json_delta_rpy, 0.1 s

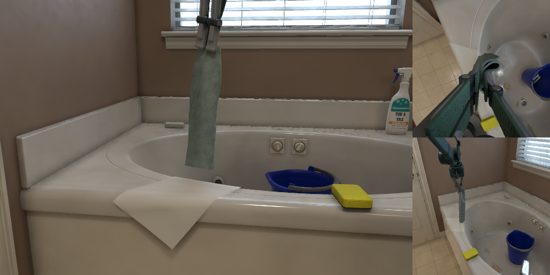R 878 117 888, 20 8 -98, 38 -92 0, 7. Camera 130 692 847, 78 -59 -23, -60 -80 0

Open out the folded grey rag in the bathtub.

{"arm": {"position": {"x": 14.4, "y": 13.7, "z": 0.0}, "rotation": {"roll": 0.7, "pitch": 0.1, "yaw": -3.9}, "grip": 0.05}}
